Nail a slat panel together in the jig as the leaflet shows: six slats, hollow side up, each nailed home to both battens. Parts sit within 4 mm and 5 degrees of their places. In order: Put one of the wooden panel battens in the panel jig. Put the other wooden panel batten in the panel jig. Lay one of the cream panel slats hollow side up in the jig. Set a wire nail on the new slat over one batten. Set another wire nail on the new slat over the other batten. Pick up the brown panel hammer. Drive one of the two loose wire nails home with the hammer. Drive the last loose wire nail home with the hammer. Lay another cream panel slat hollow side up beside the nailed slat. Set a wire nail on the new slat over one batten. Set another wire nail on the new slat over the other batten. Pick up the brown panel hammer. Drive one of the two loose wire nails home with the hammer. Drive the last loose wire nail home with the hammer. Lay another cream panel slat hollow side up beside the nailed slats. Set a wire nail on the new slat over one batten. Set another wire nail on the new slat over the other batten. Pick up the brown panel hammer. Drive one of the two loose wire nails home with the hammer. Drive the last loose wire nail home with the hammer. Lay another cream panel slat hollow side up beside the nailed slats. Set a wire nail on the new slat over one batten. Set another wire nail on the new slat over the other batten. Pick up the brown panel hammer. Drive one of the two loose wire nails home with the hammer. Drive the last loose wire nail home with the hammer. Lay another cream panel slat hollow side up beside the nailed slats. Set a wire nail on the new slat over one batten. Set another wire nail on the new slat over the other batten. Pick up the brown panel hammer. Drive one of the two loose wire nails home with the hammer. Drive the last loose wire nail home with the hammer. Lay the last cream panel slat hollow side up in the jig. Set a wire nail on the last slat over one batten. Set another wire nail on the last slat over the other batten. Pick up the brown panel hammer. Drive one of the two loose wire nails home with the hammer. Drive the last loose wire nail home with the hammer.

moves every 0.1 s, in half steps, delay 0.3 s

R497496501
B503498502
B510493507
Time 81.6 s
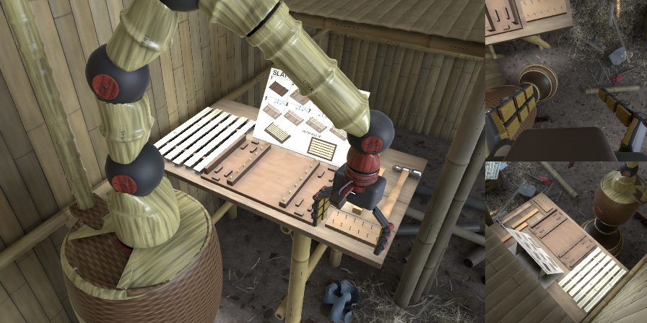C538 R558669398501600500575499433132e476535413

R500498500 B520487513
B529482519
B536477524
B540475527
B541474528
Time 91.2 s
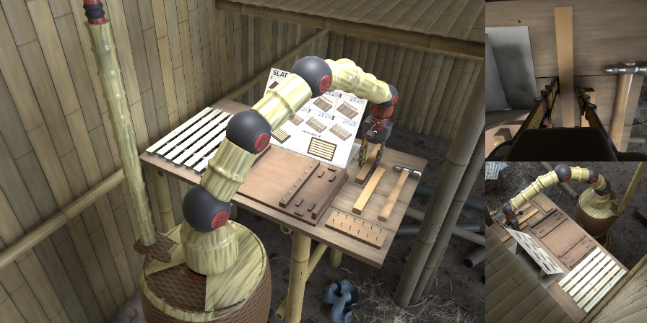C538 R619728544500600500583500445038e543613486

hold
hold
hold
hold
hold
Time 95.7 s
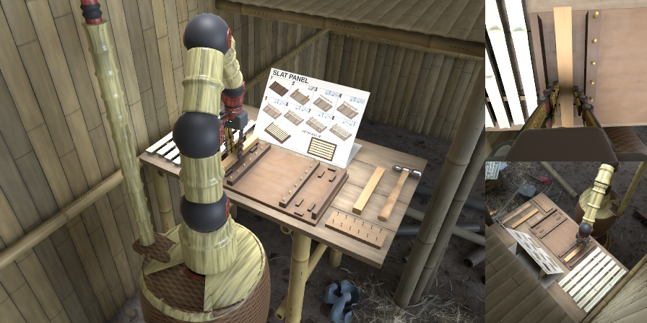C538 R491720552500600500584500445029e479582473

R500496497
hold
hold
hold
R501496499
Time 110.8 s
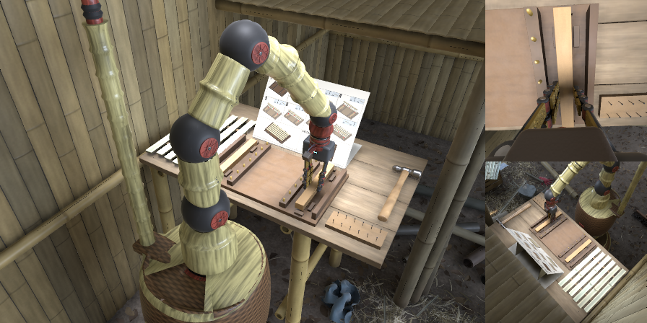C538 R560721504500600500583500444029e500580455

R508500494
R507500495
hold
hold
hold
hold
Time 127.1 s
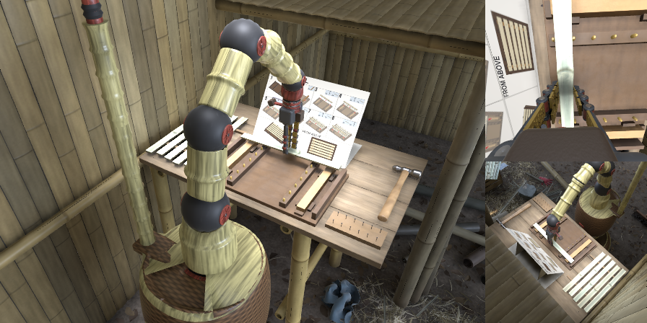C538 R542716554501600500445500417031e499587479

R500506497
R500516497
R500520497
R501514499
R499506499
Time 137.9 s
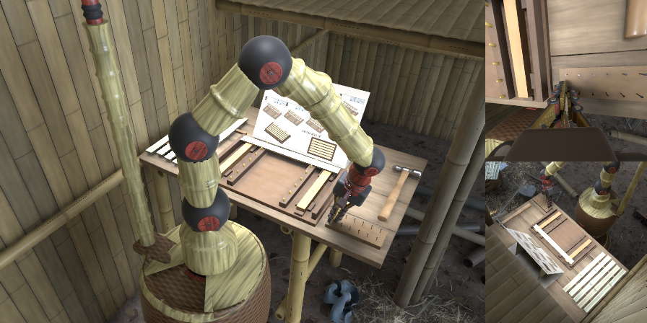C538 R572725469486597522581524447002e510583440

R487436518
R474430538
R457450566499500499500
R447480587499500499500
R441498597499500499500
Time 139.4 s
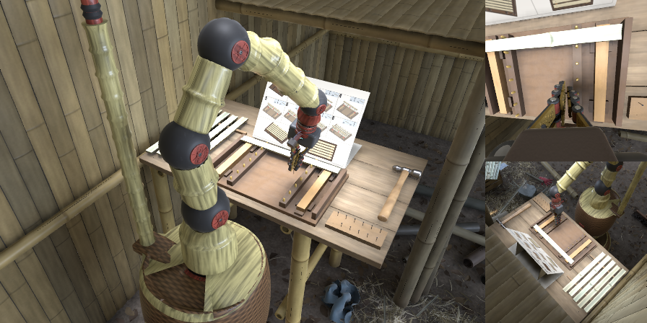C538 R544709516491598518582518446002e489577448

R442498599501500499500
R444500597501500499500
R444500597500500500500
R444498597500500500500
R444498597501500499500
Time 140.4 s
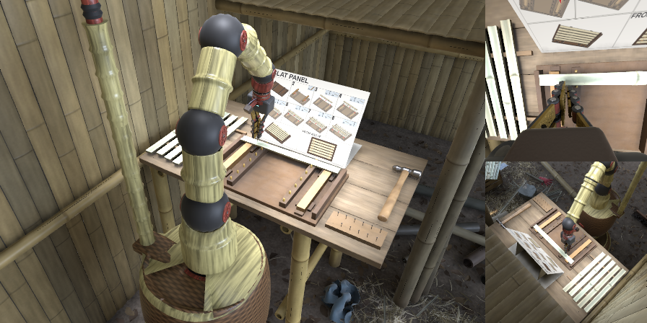C538 R514709568495599515583512445002e488583476

hold
R500498497
hold
hold
hold
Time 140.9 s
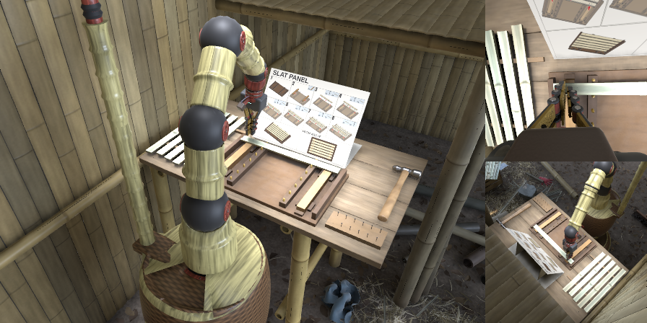C538 R508712579496599515583512445002e487586483

hold
hold
hold
R504496496
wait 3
R503504497499500501500
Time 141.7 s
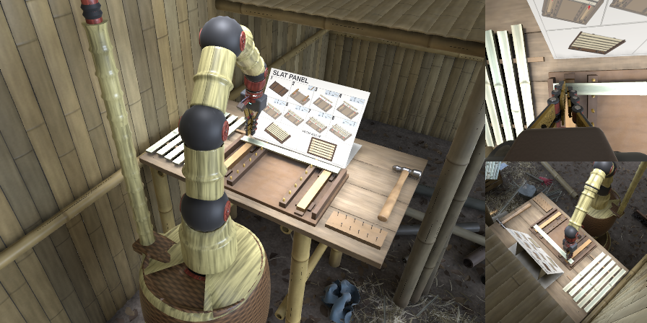C538 R508712579496599515583512445002e487586483

R503510497497500503500
R503514497
R503510497
R501506496
hold
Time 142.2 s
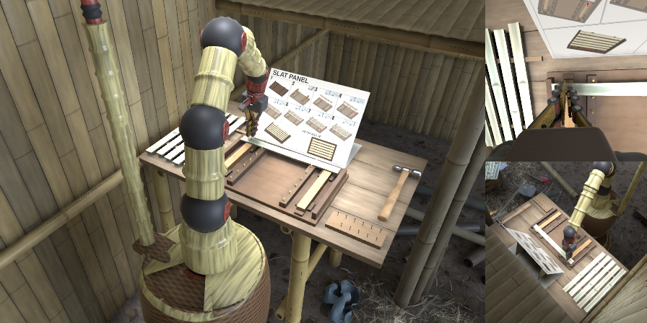C538 R508714578494599514583513445002e488587484

hold
hold
hold
hold
hold
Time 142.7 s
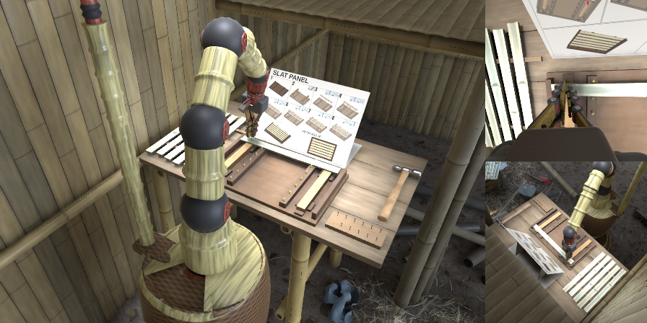C538 R508715578494599514583513445002e488588485

R501508496503500505500
R501508496506500511500
R500510494509500514500
R498512496509500514500
R498512496508500512500
R498514496506500511500
R497512495505500507500
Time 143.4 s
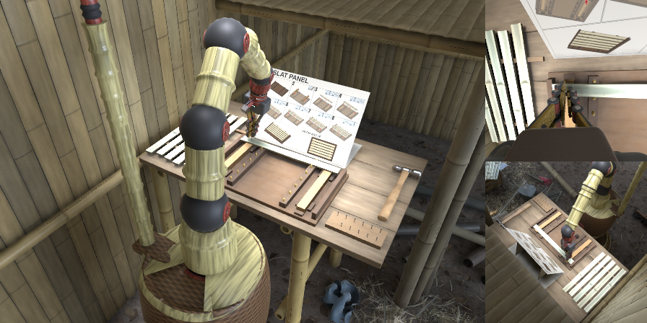C538 R508715578488598518582520446002e490588484

R497512495
hold
hold
hold
hold
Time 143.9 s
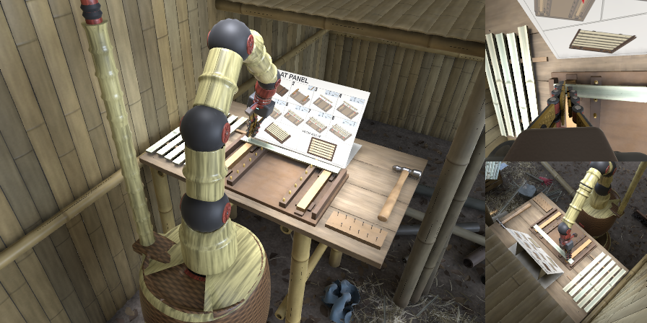C538 R509715578481595523580529447003e492588482

hold
R497514495503500505500
R497516495506500511500
R497516492508500515500
R497518492510500516500
R497520492508500515500
R497520492506500511500
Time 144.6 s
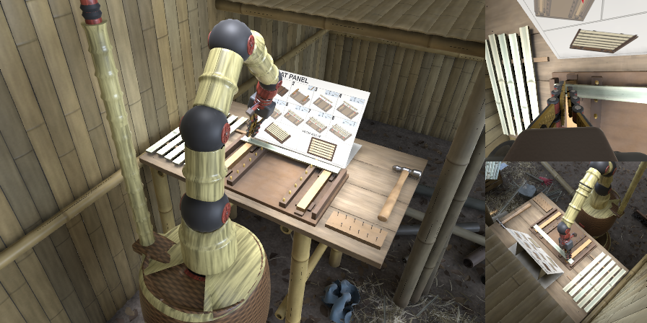C538 R509715578478594525579533448003e493588482

R495520493502500507500
R495520493500500503500
hold
hold
hold
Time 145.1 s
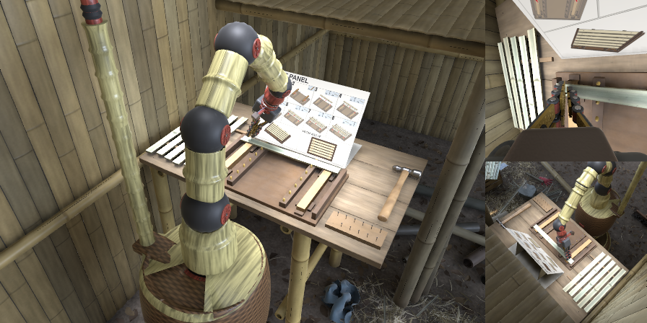C538 R509715578468589532575544451003e496589481

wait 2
R494520492502500504500
R494522492505500510500
R494522492507498514500
R494524492507498514500
R494524492507500514500
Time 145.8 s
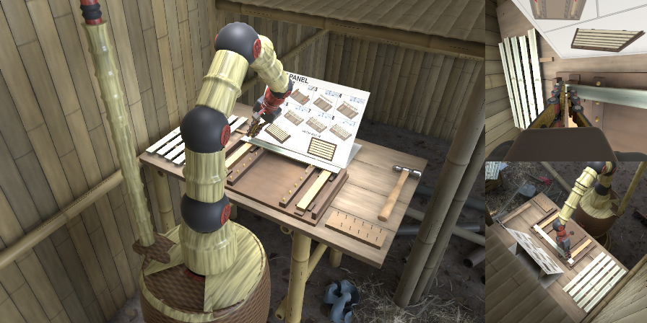C538 R509715578467589532574545451003e497590481

R493524493505500510500
R493524493500500506500
R491524495499500501500
hold
hold
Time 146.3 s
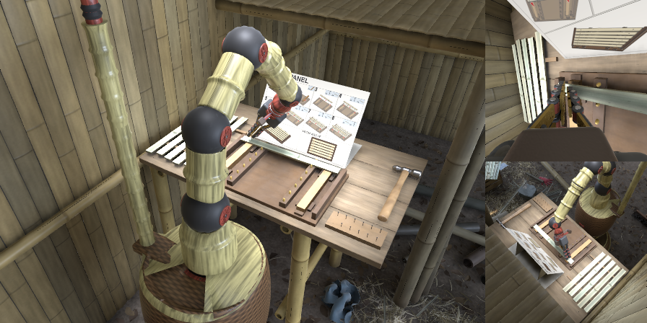C538 R510716577456581539568558455003e501592481

hold
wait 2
R490524494500500500500
R490524494504500501500
R490524494506500502500
R491524495503500503500
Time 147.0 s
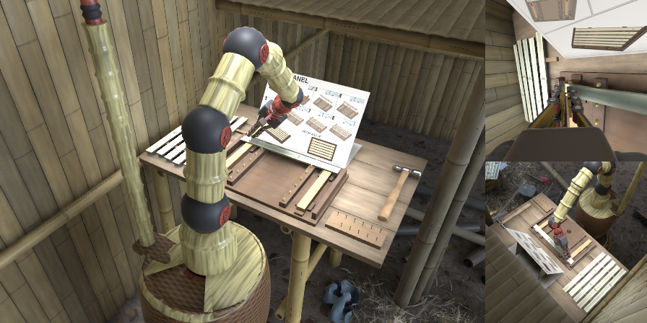C538 R510716577456580540567559456003e501592481

R491524495
R490524496499498499500
hold
R490524496499500499500
hold
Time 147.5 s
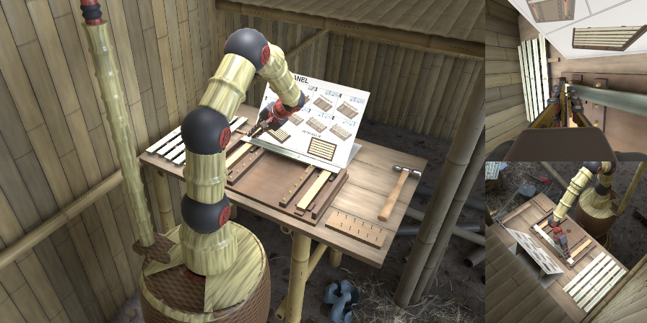C538 R511716577454577543566563458003e502593480

hold
hold
R488526495
R488530495
hold
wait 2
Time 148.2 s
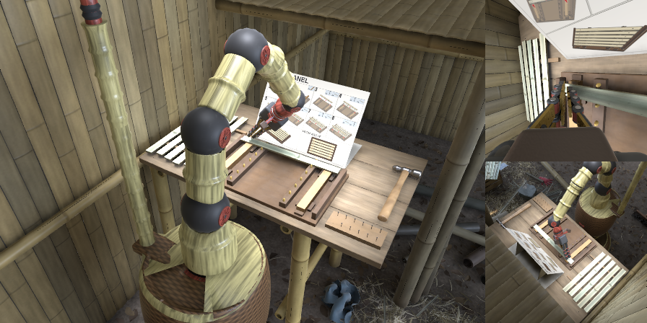C538 R511716577454577544566563459003e502593480

hold
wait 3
R487534497
R487536497
R487536494
hold
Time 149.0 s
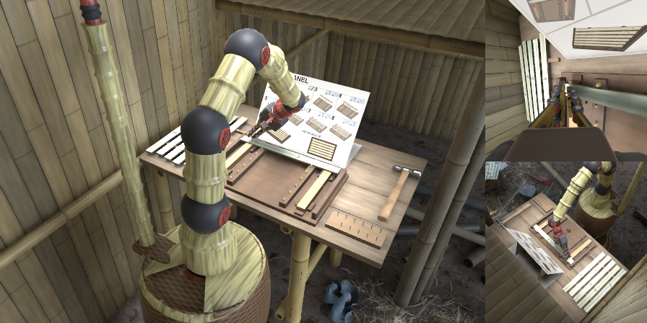C538 R511716577454577544566563459003e502593480

hold
hold
hold
hold
hold
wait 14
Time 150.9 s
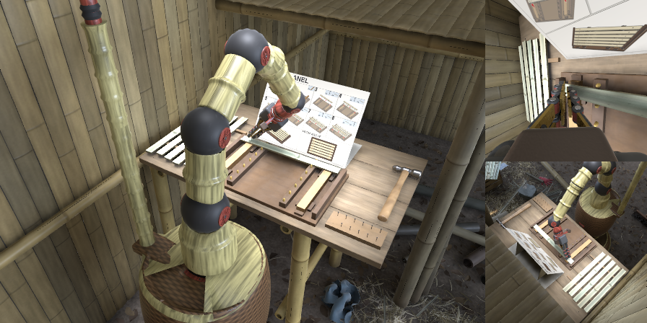C538 R510716577454577544566563459003e502593480

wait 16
R488528495
R490522496
R490516496499500499500
R493512496
R494506498500500500500
R494502498
hold
R494502498
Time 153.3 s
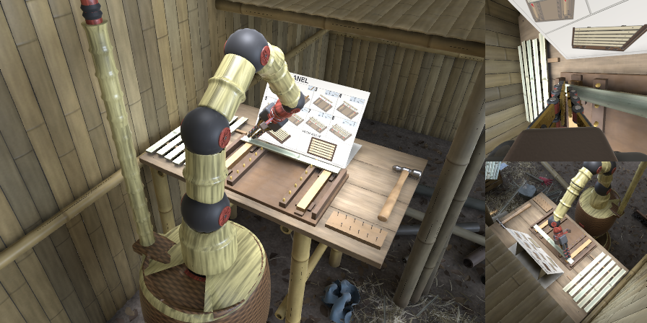C538 R511716577454577544566563459003e502593480

R494502498501500501500
hold
hold
R497500497
R497500497500500500514
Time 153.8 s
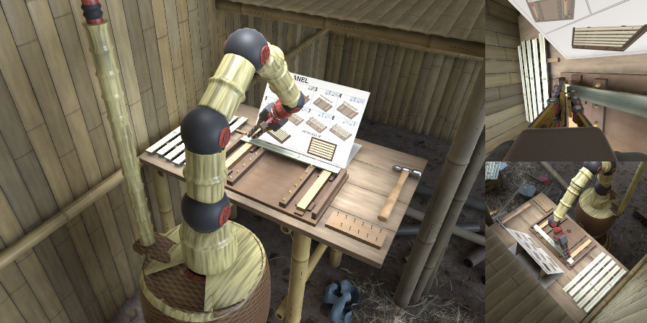C538 R511716577454577544566562459003e501592479

R497500497500500500506
hold
hold
hold
hold
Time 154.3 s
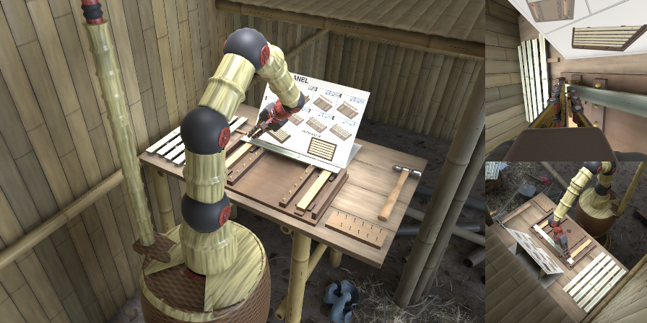C538 R511716577455577544566563459003e501592479

hold
hold
hold
R505484494
R511470488
R516450482
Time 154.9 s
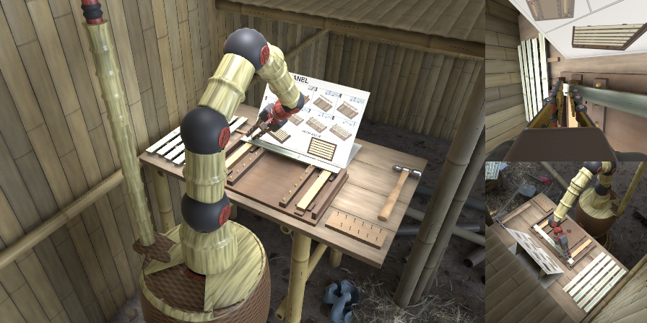C538 R510717577454577544566563459012e501593479

R521442473500500500503
R538454448498500496500
R555478420495500493500
R563494404492500491500
R566502401492500491496
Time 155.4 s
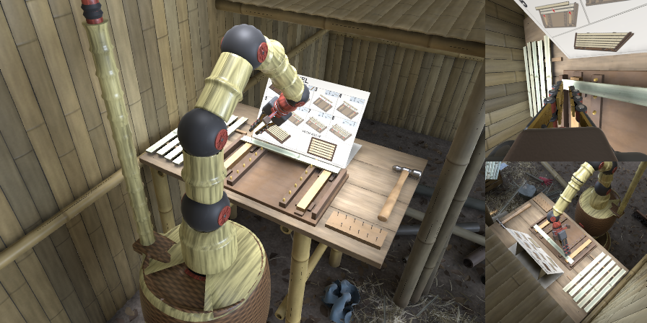C538 R513708573454577544566563459012e500589474

R563508401492500491500
R563508401491498489500
R563506401491498489506
R566506401491500489515
R566508401491500489500
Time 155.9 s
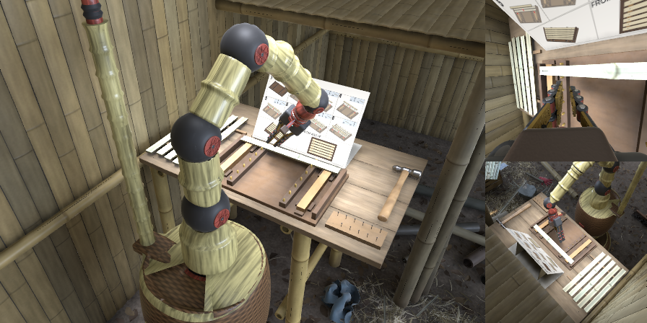C538 R529706550461582541570556456015e500584462

R563508401491500489500
R563508401491500489500
R565506402491500489503
R565506402491500489500
R565506402491500489492
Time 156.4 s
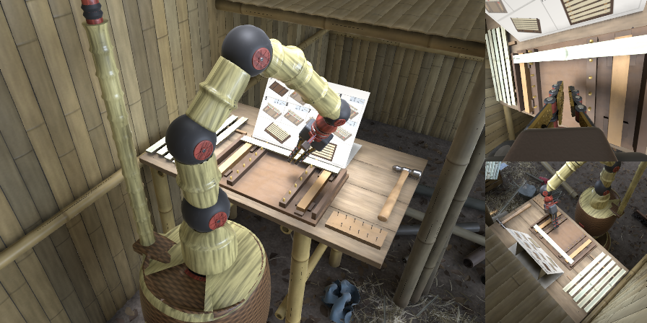C538 R546708525468588536575546453011e501582453

R563506401489500488500
R563506401489500488500
R565506402491500489500
R563506404491500489500
R561510404491500489500
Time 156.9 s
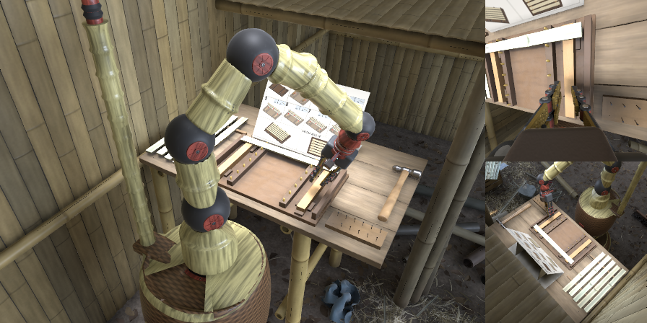C538 R565711496477593529579535449020e504582446

R551514406491500489500
R525530421
R499542441496500496500
R486544461
R487534478
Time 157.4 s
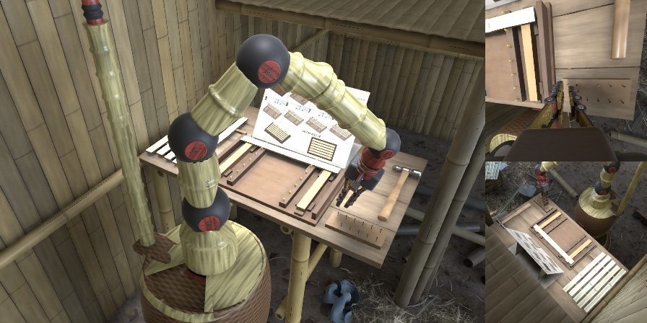C538 R579713474484596524581527448011e509583440

R492526491
R497520497
R499510499
hold
hold
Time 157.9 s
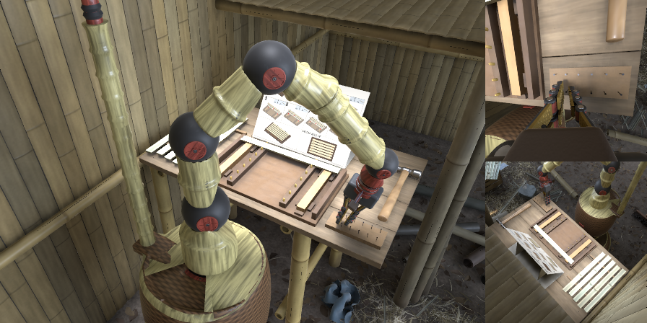C538 R579724464485596522581524447011e512585438

hold
R497498500
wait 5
R496496502
hold
hold
hold
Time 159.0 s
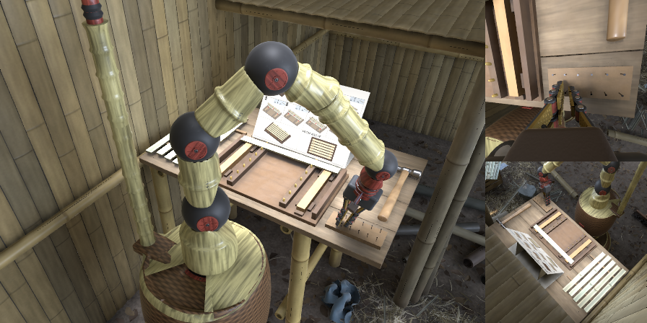C538 R579725464486596522581524447011e513586439

R496498502
R495500503
hold
hold
Re504494501
hold
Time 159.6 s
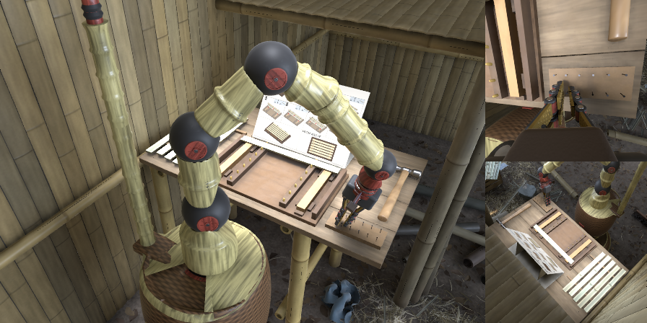C538 R578725465486596522581524447011e513586439

hold
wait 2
R497496497
R498494496
hold
hold
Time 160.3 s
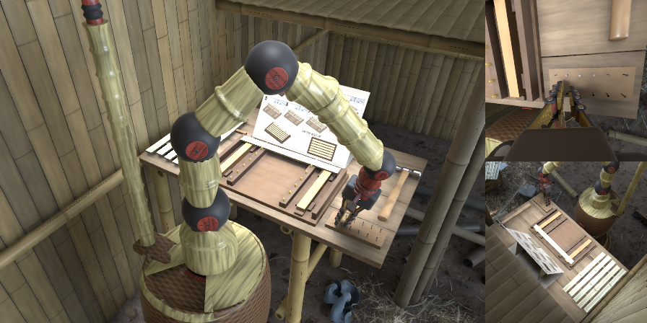C538 R578725465486596522581524447011e513586439

R499498499
hold
hold
hold
hold
R497496500500500500489
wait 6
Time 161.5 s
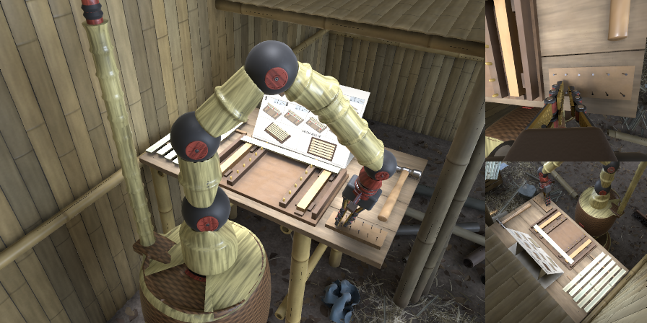C538 R578725465485596522581524447011e513586439

hold
hold
hold
hold
hold
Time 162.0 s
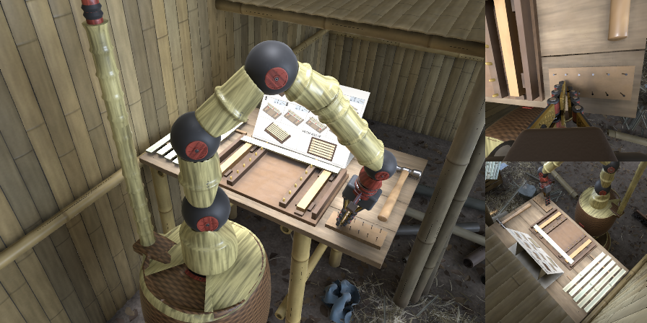C538 R578725465485596522581524447003e513586439

R499486499
R499474499
R499460499
R497450503
R497436521499500499500
R497428546
R499450577497500497500
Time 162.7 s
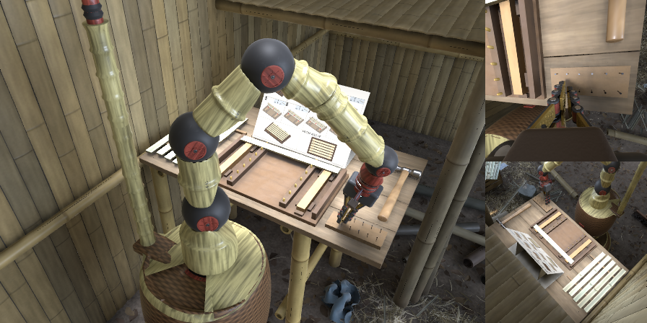C538 R578721464486597522581524447002e511584438

R501480599498500496500
R501498613498500496500
R500500615500500494500
R500498615500500494500
R501496613500500494500
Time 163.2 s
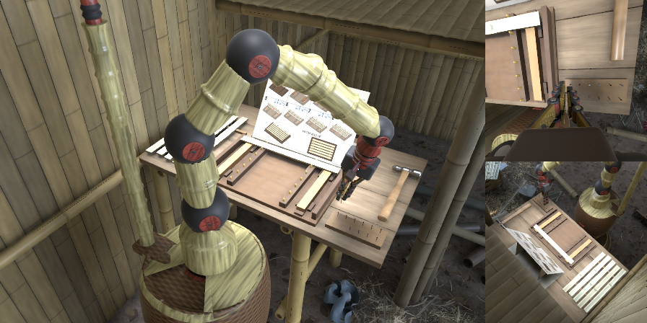C538 R578708479488597519582521446002e504580442

R501496613500500494500
R501498613500500494500
R501500608500500494500
R500502596500500494500
R501512565
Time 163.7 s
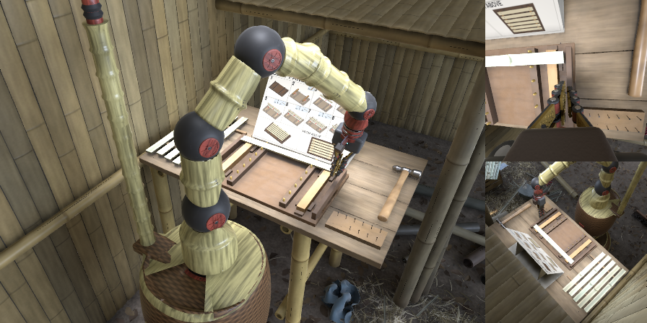C538 R579708510492598516583515446002e508583454

R501520533
R499516507
hold
hold
R500498500
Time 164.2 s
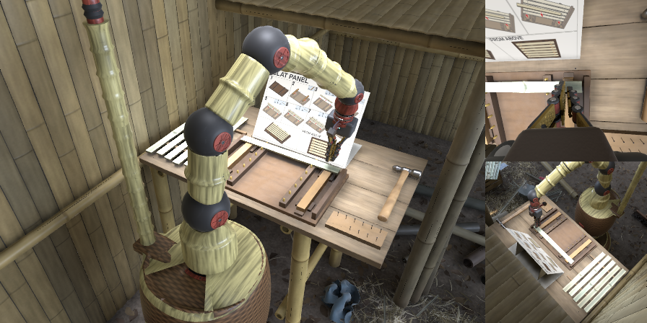C538 R579710530496599515583512446002e512587464

hold
hold
hold
hold
hold
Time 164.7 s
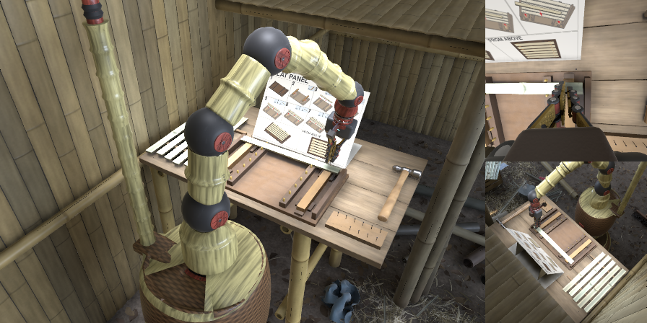C538 R579712531496599516583512446002e513587465

R499502499497500503500
R499506499495502506500
R500508500495502506500
R497508500496500504500
R497508500
R497508497
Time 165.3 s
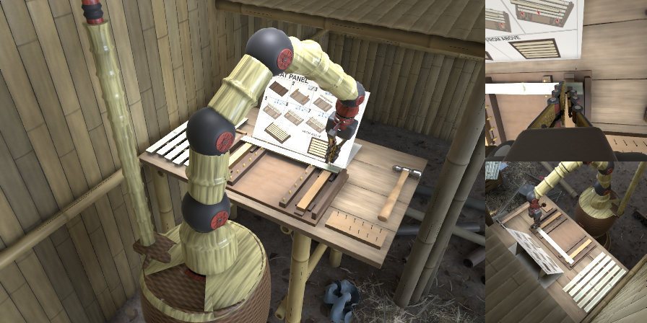C538 R579713531493599513582513445002e514588466

hold
hold
hold
hold
hold
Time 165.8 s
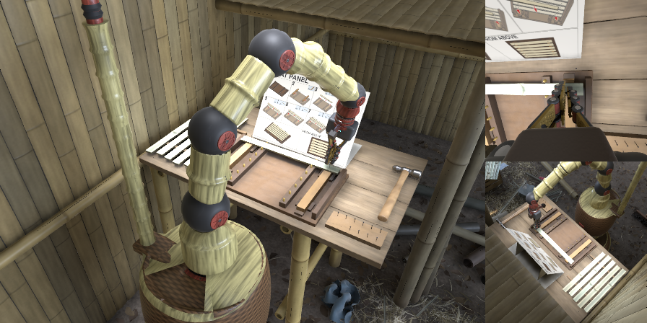C538 R579714531492599513582514445002e516589467

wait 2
R497506497502500504500
R497508497505500510500
R498510496509500514500
R498510496509500514500
R497510497508500512500
R497512497506500511500
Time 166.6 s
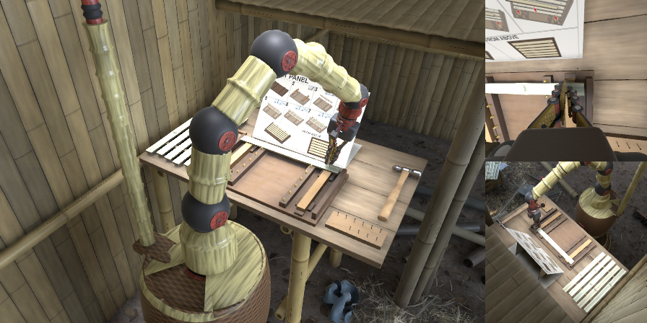C538 R579715531488598515582518445002e517590467

R497510497505500507500
hold
R494510498
hold
hold
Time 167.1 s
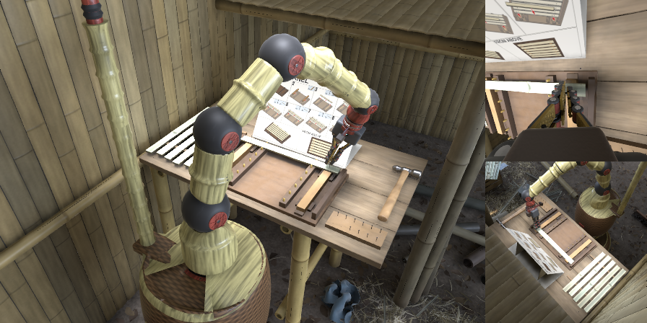C538 R580715531479596521580529447002e522592467

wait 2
R496512496503500505500
R496514496508500509500
R497514495509500514500
R497516495508500515500
R497518495507500514500
